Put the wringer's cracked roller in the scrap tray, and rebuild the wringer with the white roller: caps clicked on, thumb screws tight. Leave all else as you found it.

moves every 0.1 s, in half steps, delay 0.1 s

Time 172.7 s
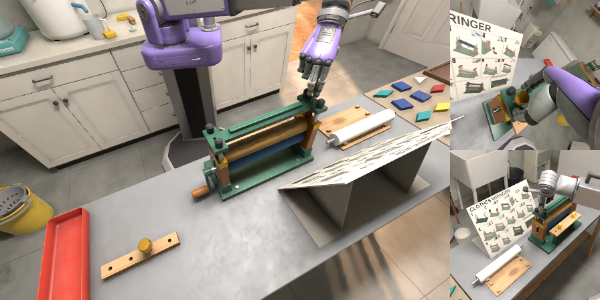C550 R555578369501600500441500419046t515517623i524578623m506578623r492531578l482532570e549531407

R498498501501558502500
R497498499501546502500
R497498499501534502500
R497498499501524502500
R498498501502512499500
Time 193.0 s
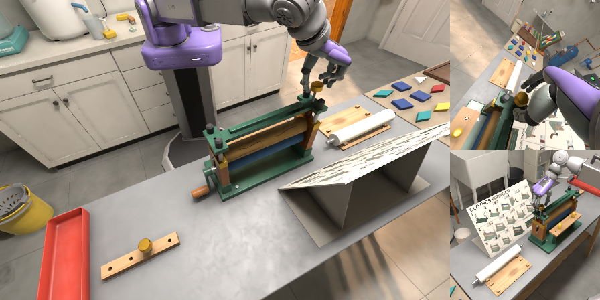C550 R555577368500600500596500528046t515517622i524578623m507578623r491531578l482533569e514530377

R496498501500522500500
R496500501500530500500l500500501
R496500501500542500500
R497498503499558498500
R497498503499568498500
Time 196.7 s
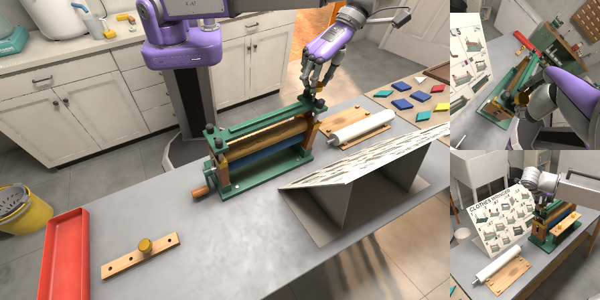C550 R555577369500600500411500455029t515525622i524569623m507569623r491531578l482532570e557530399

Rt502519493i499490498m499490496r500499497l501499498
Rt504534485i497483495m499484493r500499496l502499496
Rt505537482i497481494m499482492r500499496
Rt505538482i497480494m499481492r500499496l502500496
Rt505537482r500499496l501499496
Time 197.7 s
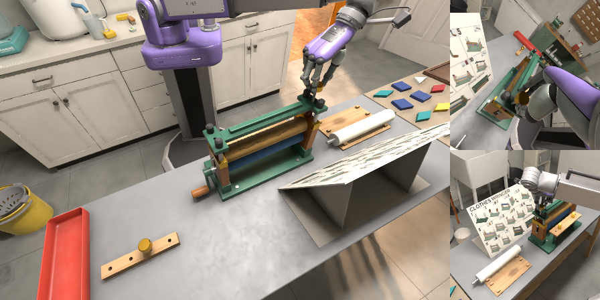C550 R555577369500600500411500454024t515527622i524566623m506566623r492529570l484530560e557530399

R498498501500468500500t500516495i499492498m500493497r500500496l500501498
R498498501500460500500
R498498501499458498500t501519494i499490498m500491497r500500497
R500498500499458498500t502524491i498488497m500488496r500500497
R500498500500458500500t502527489i498486496m500487495
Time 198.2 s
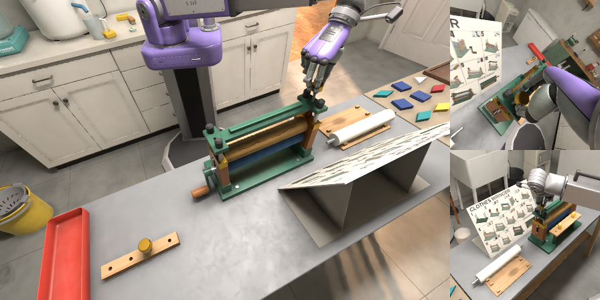C550 R555577369500600500428500431024t515527622i524566623m506566623r492528565l483531557e552531404

R498496501500458500500r500501498
R498496501499460498500t503526490
R496496501499460498500
R496496501500460500500
R498496501500458500500t503524491i497487497m499487495
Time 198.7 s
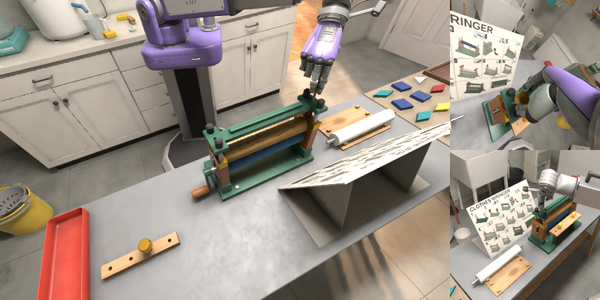C550 R555577368500600500458500409024t515527622i525566623m507566623r492529564l483531556e543531409

R498496501499458498500
R499496503499460498500
R499496503499460498500t502523492i498488497m500489496
R498496501499458498500t502521493
R498496501499458498500i498489497
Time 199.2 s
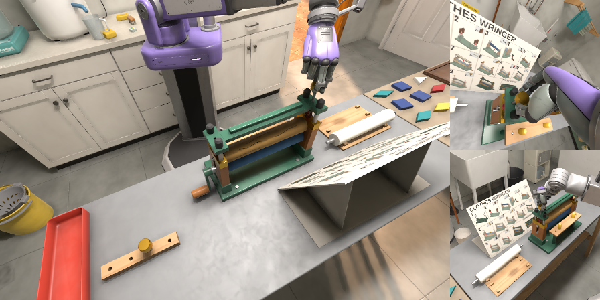C550 R555577368500600500493500400024t515527622i524566623m506566623r492529564l483531556e533531411

R498496501500460500500t501520493m499490496
R499496503500460500500
R499496503500460500500
R499496503499460498500t502523492i499487497m500488496
R496496501499460498500t503524491m500487495
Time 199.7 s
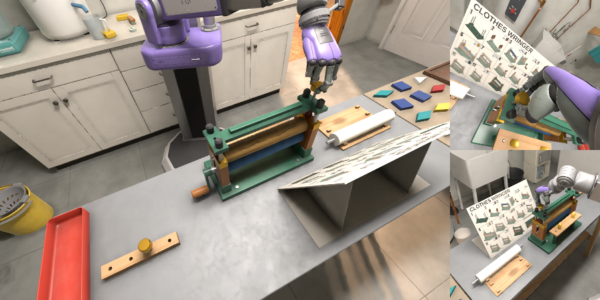C550 R556577369499600500530500405024t515527622i523566623m505566623r492529564l483531556e524531410

R496496501502458499500t503525491i498487497
R498496501502458499500t502524491
R498496501500460500500t502522492m500488495
R496496501499460498500
R496496501499458498500t502521493i499489497m500489496
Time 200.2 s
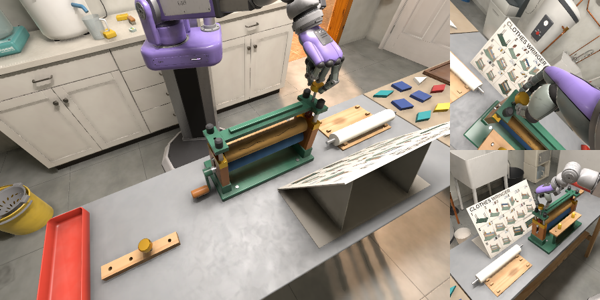C550 R555577368500600500562500422024t515527622i523566623m505566623r492529564l483531556e517531405

R496496501502458499500t501520493
R496496501500460500500m501490496
R496496501500460500500
R496496501500460500500t501521493m500489496
R498496501502458499500t501522492i497488497
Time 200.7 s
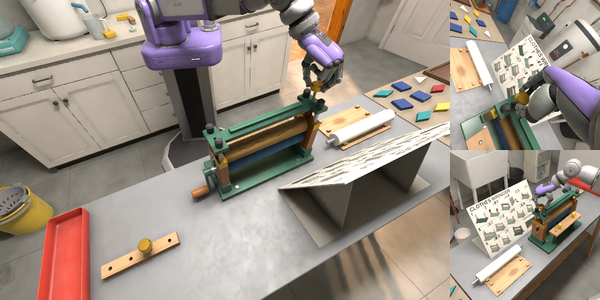C550 R555577369500600500588500452024t515527622i524566623m507567623r492529564l483531556e512531396

R498496501502458499500m499488495
R498494501500458500500t502523492i498487497
R496494501500460500500
R498494501500460500500
R498496501502460499500
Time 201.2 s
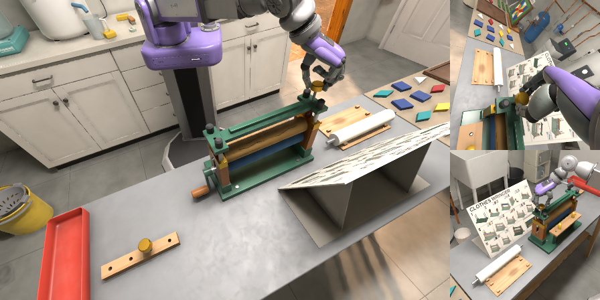C550 R555577369500600500599500484024t515527622i524566623m506566623r492529564l483531556e511531389

R498496501502458499500t501522492i498488497
R497496499500458500500
R497496499500464500500t501521493m500489496
R498494501500472500500
R496494501500482500500
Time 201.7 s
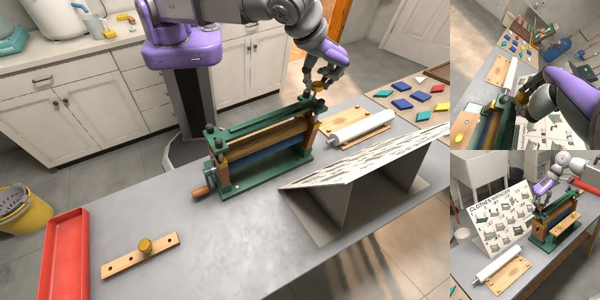C550 R555577368500600500598500520024t515527622i524566623m506566623r492529564l483531556e513530379

hold
Rt501520493i498489497m500490496
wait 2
Rt500510497i499494499m500495498r500500499
Rt501500500i500500501m500499500r500500501l501500500
Rt500499500m500501500r499500500l499500500
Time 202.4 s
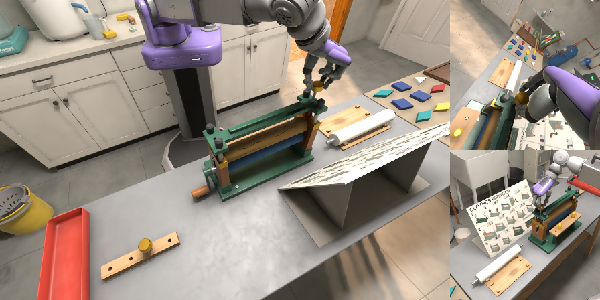C550 R555576368500600500596500527025t515527622i524567623m506567623r492529564l483531556e514530377

Ri500500499r500500499l499500500
Rt500500499i500500499m500501499r500500499l500500501
Rt500499500i500502500l501500500
Rt500495500i500505499m500505500r500500501l501500501
Rt500493500i500509499m500508500r500501507l500500506
Rt500493500i500508499m500508500r500501506l500500509
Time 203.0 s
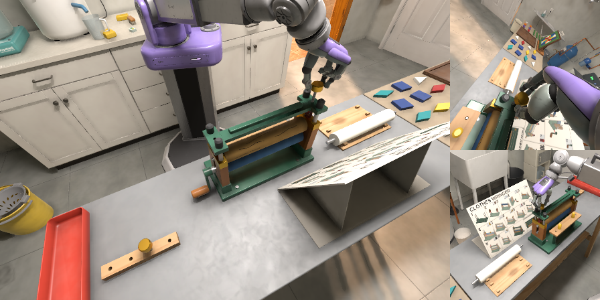C550 R555576368500600500596500527034t515522622i524571624m506572623r492529565l483531557e514530377

Rl500501510
Rr499501503l499501505
Rr499501503l499501504
Rr499501503
Rr500501503l501501502
Rr500501503l501501502
Rr500500502
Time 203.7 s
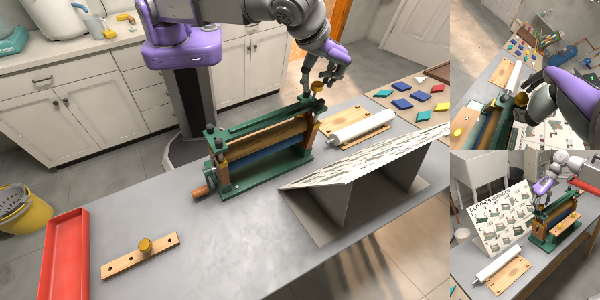C550 R555576368500600500596500527046t515516622i524578623m506578622r491532577l482533569e514530377

hold
R498498501500504500500r500500501l500500501
R498500501500510500500
R498500501500520500500
R498500501500530500500l501500501
R498500501500544500500
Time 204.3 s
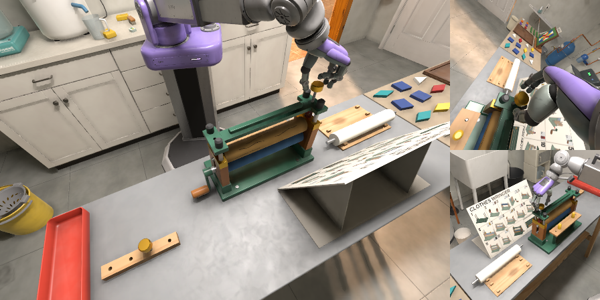C550 R555576368500600500598500520046t515516622i524578623m506578622r491532578l482532570e513530378

R499498503499558498500
R499498503497568499500
R497498503498570501500
R497498503500570500500
R496498501500572500500
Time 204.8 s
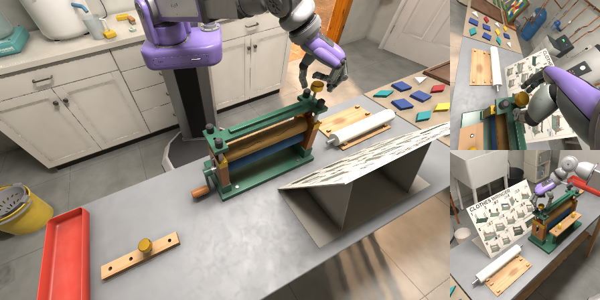C550 R555577368500600501595500470046t515516622i524578623m506578622r491532579l482532570e511531392

R498498501498570501500
R498498501498572501500
R496498501498572501500
R497498503498572501500
R499498503498570501500
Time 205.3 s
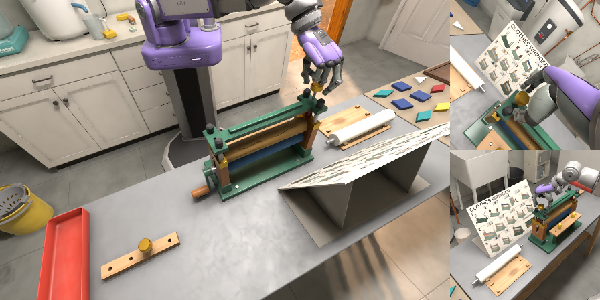C550 R555577368500600501559501419046t515516622i524578623m506578622r491532579l482532570e517531405

R498498501498572501500
R497498499499572503500
R498498501499572503500
R500500500501570502500
R498500501501570502500
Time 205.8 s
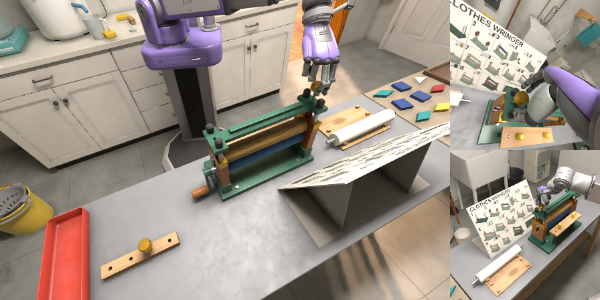C550 R555576369501600500494500400046t515516622i524578623m506578622r491532579l482532570e534531411

R497498499501570502500
R498498501499572503500
R498498501501572502500
R498498501501572502500
R497498499501564502500
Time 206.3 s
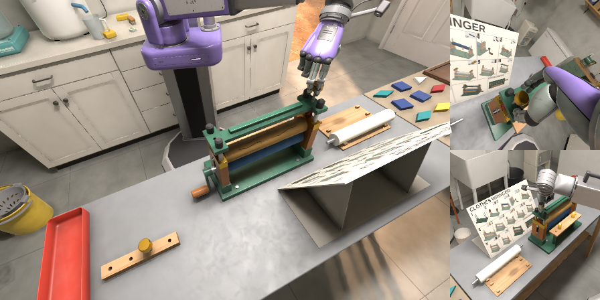C550 R555577369501600500441500419046t515516622i524578623m506578622r491532579l482532570e547530407

R498500501501552502500
R496500501501540502500
R498498501501530502500
R498498501502518499500
hold
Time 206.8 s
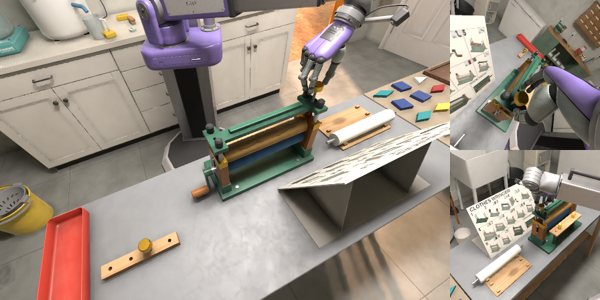C550 R555577369500600499413499451046t515516622i524578623m506578622r491532579l482532570e557530400

hold
hold
Rt500503500i500496500m501497500
Rt500506500i500493500m501494500
Rt500509500i500490500m500491500
Rt500511500m500490500
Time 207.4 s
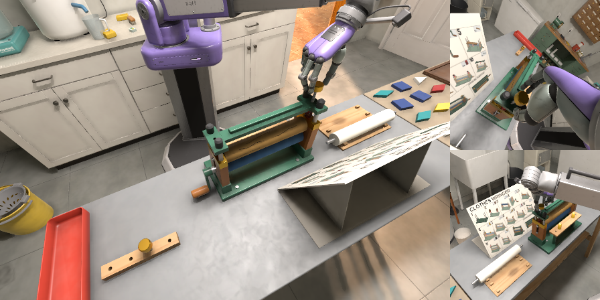C550 R555577369500600500411500454038t515520622i524573623m507574623r491532579l482532570e557530399

Rt500505500m500496500
Rt500499500i499501500m500496500
Rt502517494i498490498m499492497r500499497l500500499
Rt504535484i497481495m499483493r500499496l501499496
Rt504536483i498480494m499483492r500499496
Rt504530487i498482495m500485494r500499496l502499496
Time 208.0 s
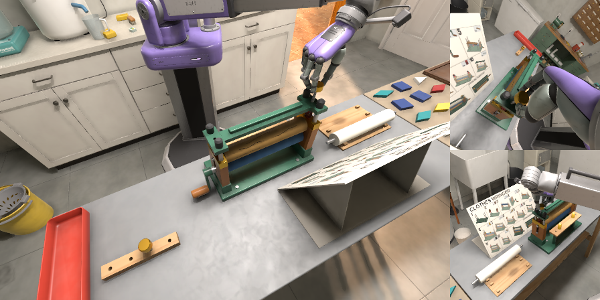C550 R555577369500600500411500454023t515528621i523567623m506566622r492531576l482532568e557530399

Rr500499496l502500496
Rt503528488i497484496m500487495r500499496l501500496
Rt503526489i498485496r500499496l501499496
Rt502524491i498486497m499488496r500499496l500499496
Rt502522492i498487497m499489496r500499496
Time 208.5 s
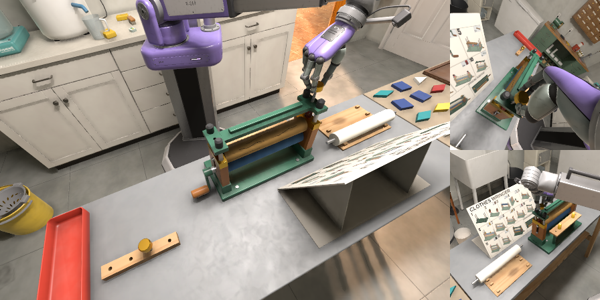C550 R555577369500600500411500454024t515528621i524567623m506566622r492529571l484531561e557530399

R498498501500496500500t502520492i498488497m500490496r500499496l500500498
R498498501500488500500t502519493m500491496r500500496l500501498
R498496501500478500500t501518494i499489498m500491497r500500496
R498496501500468500500t502520493i498488497
R498496501500460500500t502522492i498487497m500489496r500500497
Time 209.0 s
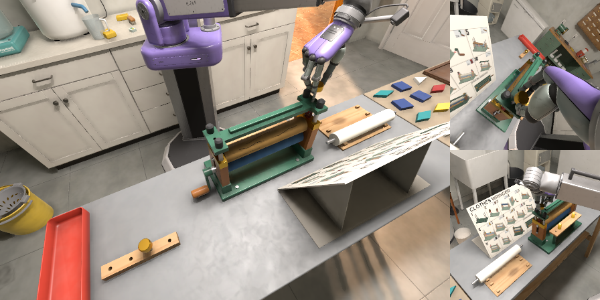C550 R555577369500600500417500445024t515527621i524567623m506566623r492529565l483531557e556530400

R496496501500458500500
R496496501499458498500t502523491
R498494501499460498500t502524491i498486496
R498494501499460498500
R498494501500460500500
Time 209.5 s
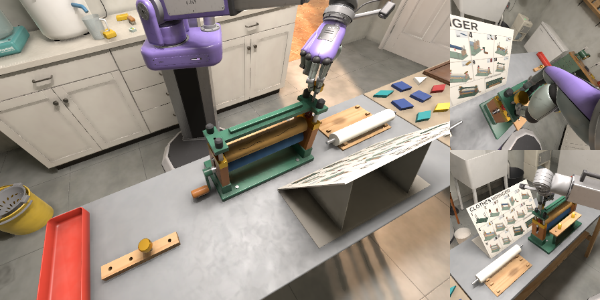C550 R555576368500600500442500418024t515528621i524567623m506566623r492528564l483531556e548530407

R496496501500458500500
R496496501499458498500t502525490i498485497m499488495
R497494503499458498500t502526490
R499494503499460498500i498485496
R498496501500460500500t502525491i498486496
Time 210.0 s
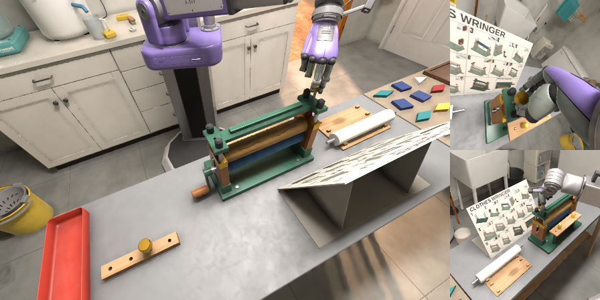C550 R555576369500600500476500403024t515528621i524567623m505566622r492528564l483531556e538530410

R498496501500460500500t502522492i498487497m501489496
R498496501499460498500t502521492i498488497m501490496
R498496501499458498500t502521493
R498496501499458498500t502520493m500490496
R498496501500460500500
